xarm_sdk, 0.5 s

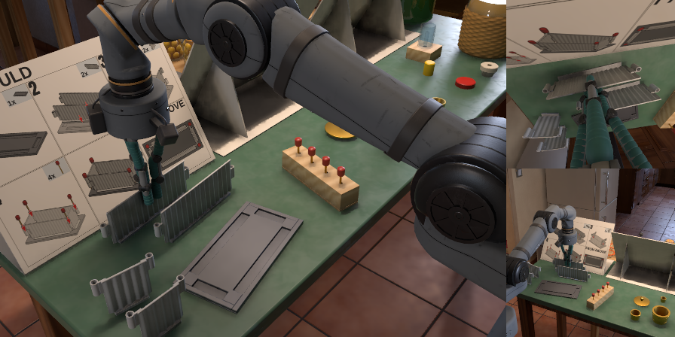R 720 15 56, 0 0 -100, 57 -82 0, 8. Base. Camera 106 425 614, 55 -60 -58, -75 -66 -2
arm.set_servo_cartesian([720.5, 14.7, 56.4, -180.0, -0.1, 34.9])
arm.set_gripper_position(52)
base.move(0.0, 0.0, 0.0)

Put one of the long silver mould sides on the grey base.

arm.set_servo_cartesian([719.7, 14.0, 71.4, -180.0, -0.1, 34.9])
arm.set_gripper_position(0)
